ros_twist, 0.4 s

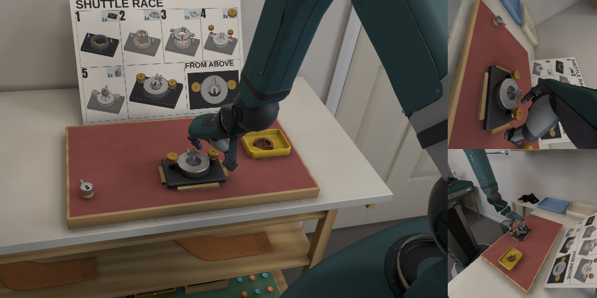R 587 -40 76, 18 -38 -91, 90 43 0, 41, tips 16 8 125, 15 85 126, 7 44 74. Base. Camera -46 398 689, 63 -47 -62, -53 -84 9

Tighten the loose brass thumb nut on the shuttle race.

twist: {linear: {x: 0.000, y: 0.000, z: 0.000}, angular: {x: 0.00, y: 0.00, z: 0.00}}
gripper: {position: 0.031}
thumb: {thumb_x: 0.000, thumb_y: 0.012, thumb_z: 0.000}
index: {index_x: 0.000, index_y: -0.018, index_z: 0.000}
middle: {middle_x: 0.000, middle_y: 0.000, middle_z: 0.000}
cmd_vel: {linear: {x: 0.000, y: 0.000}, angular: {z: 0.000}}
